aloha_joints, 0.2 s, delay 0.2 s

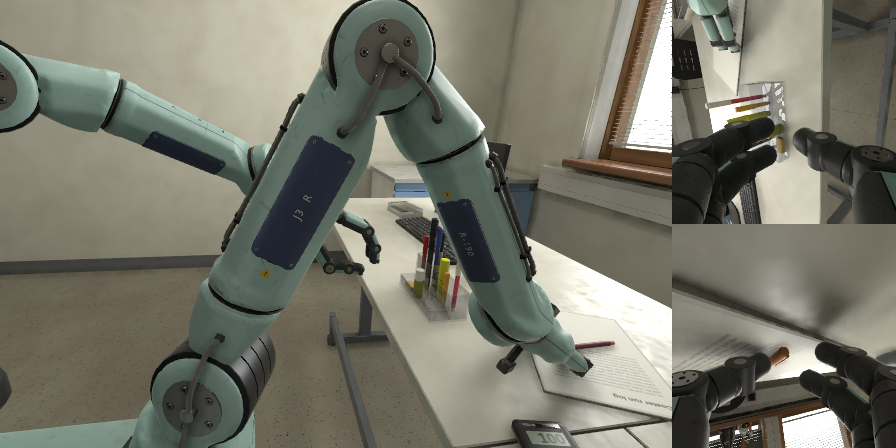R joints 109 0 16 131 -42 -40 -37, 160 -804 29, 41 -72 -56, 91 35 21, 35, tips 0 -24 175, 15 40 179, -15 26 177. L joints -72 48 -14 87 41 33 -73, 334 -477 137, 1 -74 -67, -1 67 -74, 16, tips 0 20 177, 15 -18 178, -15 -18 178. Torso joints 255. Camera -314 -298 426, 94 -17 -30, -17 -98 3
[-1.257, 0.835, -0.239, 1.515, 0.713, 0.570, -1.278, 0.11, 0.000, 0.020, 0.177, 0.015, -0.018, 0.178, -0.015, -0.018, 0.178, 1.895, 0.001, 0.283, 2.287, -0.726, -0.691, -0.646, 0.23, 0.000, -0.024, 0.175, 0.015, 0.040, 0.179, -0.015, 0.026, 0.177, 0.255]

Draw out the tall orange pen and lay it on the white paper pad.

[-1.259, 0.837, -0.241, 1.512, 0.711, 0.572, -1.276, 0.32, 0.000, 0.038, 0.177, 0.015, -0.037, 0.178, -0.015, -0.036, 0.178, 1.894, 0.002, 0.283, 2.285, -0.728, -0.681, -0.655, 0.60, 0.000, -0.068, 0.173, 0.015, 0.047, 0.178, -0.015, 0.047, 0.179, 0.255]
